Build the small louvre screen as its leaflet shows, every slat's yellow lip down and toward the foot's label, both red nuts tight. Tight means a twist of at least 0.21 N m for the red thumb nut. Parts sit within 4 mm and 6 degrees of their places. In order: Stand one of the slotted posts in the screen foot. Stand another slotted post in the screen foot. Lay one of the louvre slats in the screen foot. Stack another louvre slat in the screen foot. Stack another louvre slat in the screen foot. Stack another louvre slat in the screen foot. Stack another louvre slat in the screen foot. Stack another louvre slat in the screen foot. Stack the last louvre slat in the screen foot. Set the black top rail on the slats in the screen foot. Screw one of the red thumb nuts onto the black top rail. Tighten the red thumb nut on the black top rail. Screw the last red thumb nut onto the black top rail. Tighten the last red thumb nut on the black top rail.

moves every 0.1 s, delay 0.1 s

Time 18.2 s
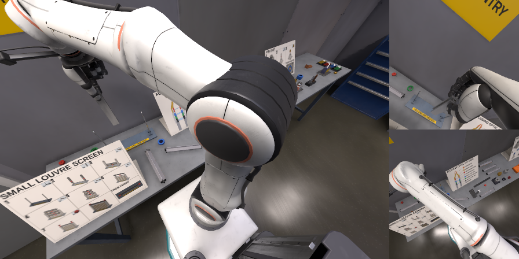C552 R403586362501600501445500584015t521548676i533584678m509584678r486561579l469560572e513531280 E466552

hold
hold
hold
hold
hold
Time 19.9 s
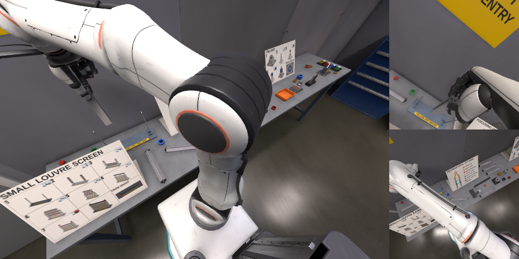C552 R393584360501600500445500583015t521548676i533584678m509584678r486561579l469560572e505532284 E466552

R480496497
R479495496500499500500
R479496496
R479497497
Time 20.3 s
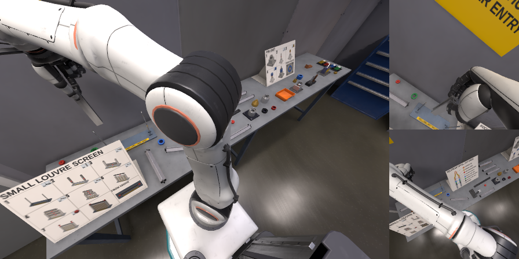C552 R384583359502600500444501583015t521548676i533584678m509584678r486561579l469560572e497534287 E466552

R479497497t500517495i499492497m499489495
R481496498
R484496498
R488497498
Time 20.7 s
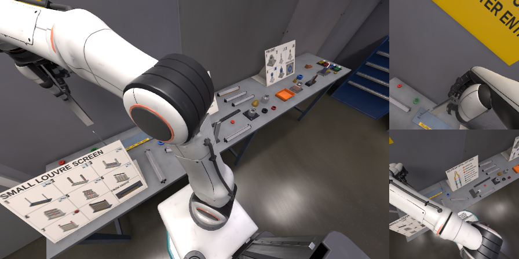C552 R375582358502600500444501583015t521548676i534584677m509583677r486561579l469560572e490536290 E466552

R493497499
R497497499
hold
R501498500
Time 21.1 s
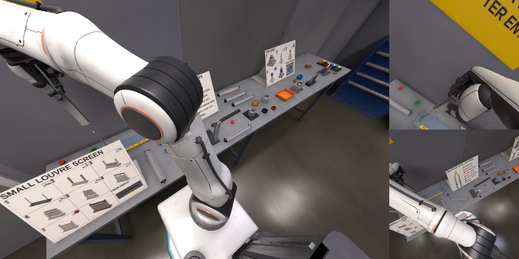C552 R372582357501600500444500583015t521548676i534584677m509583677r486561579l469560572e488537291 E466552

hold
hold
R502500499
R502501499
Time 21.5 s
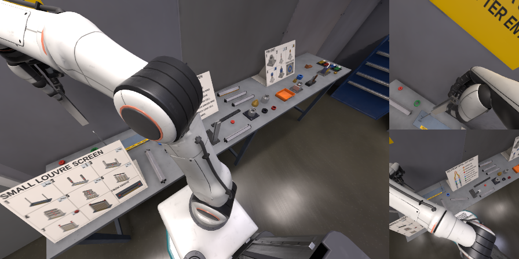C552 R372582358501600500444500583015t521548676i534584677m509583677r486561579l469560572e487537291 E466552

R502502500
R501503500
R501504500499500500500
R501505500
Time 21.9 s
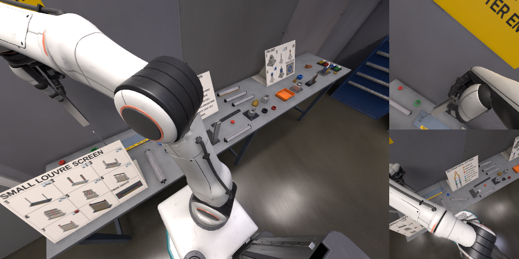C552 R372584358501600500444501583015t521548676i534584677m509583677r486561579l469560572e488537291 E466552

R502506500
R502506500
R502506500
R502507501
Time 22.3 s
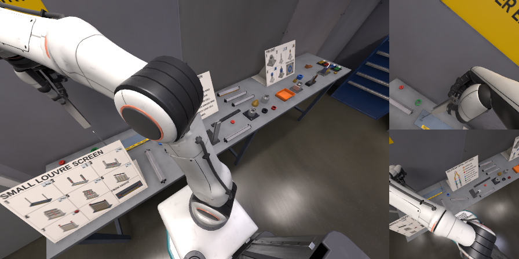C552 R372588358501600499444501583015t521548676i534584677m509583677r486561579l469560572e488537291 E466552

R502506501
R502506500500501500500
R502506500
R501506500
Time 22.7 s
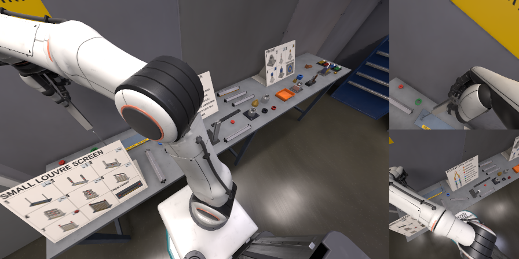C552 R372591358502600499445501583015t521548676i534584677m509583677r486561579l469560572e488537291 E466552

R502504500
R502503499
R502501499
R502500499
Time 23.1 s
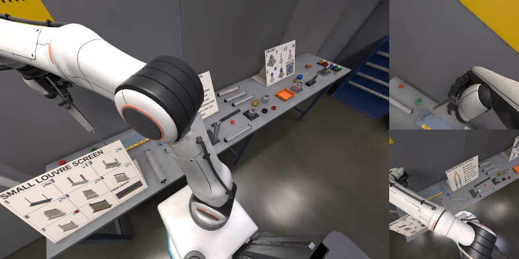C552 R371593358502600499445501583015t521548676i534584677m509583677r486561579l469560572e488537291 E466552

R502499500
hold
hold
hold
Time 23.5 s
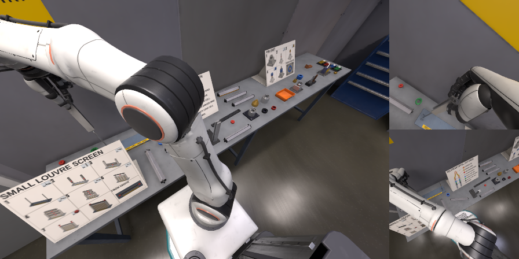C552 R372594358502600499445501583015t521548676i534584677m509583677r486561579l469560572e488536291 E466552

R502499499
hold
R502500500
R502501500
R503501500t501517495i499493498
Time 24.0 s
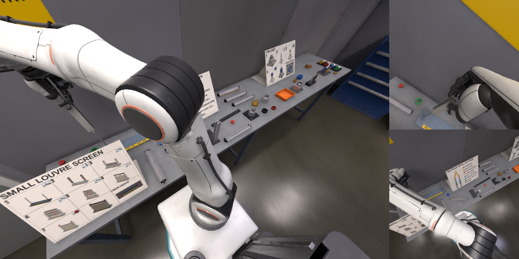C552 R372595358502600499445501583015t521548676i534584677m509583677r486561579l469560572e488536291 E466552

R503500500
R502500500
R502500499
R502501499
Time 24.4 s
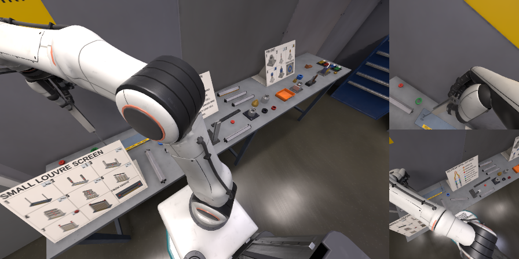C552 R372595358502600499445501583015t521548676i534584677m509583677r486561579l469560572e488536290 E466552

hold
R502500500
hold
R502500499
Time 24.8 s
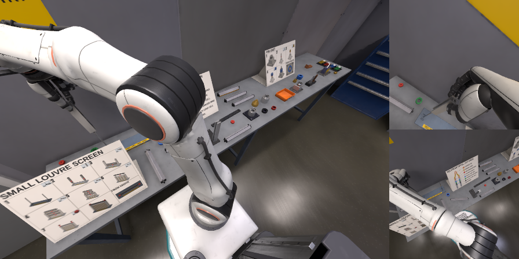C552 R372596358502600499445501583015t521548676i534584677m509583677r486561579l469560572e488536290 E466552

R502500499
hold
R502499500
hold
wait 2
